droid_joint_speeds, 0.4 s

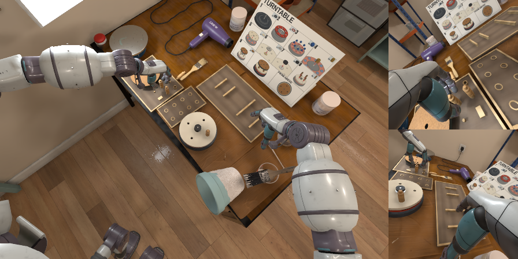R joints 131 52 -99 83 113 -52 -16, 865 -250 867, -12 12 -99, 74 68 0, 85, tips 21 -14 152, 21 130 153, 9 54 93. L joints 142 49 -120 93 80 -38 33, 879 251 805, 0 0 -100, -95 33 0, 30, tips 21 -33 153, 34 -83 154, 10 -84 154. Torso joints 281. Base. Camera 481 -184 1695, 29 18 -94, 51 -86 -1

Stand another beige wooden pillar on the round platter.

[0.00, 0.00, 0.00, 0.00, 0.00, 0.00, 0.00, 0.29, 0.000, 0.000, 0.000, 0.000, 0.000, 0.000, 0.000, 0.000, 0.000, 0.00, 0.00, 0.00, 0.00, 0.00, 0.00, 0.00, 0.83, 0.000, -0.017, 0.000, 0.000, 0.013, 0.000, 0.000, 0.010, 0.000, 0.000, 0.000, 0.000, 0.000]
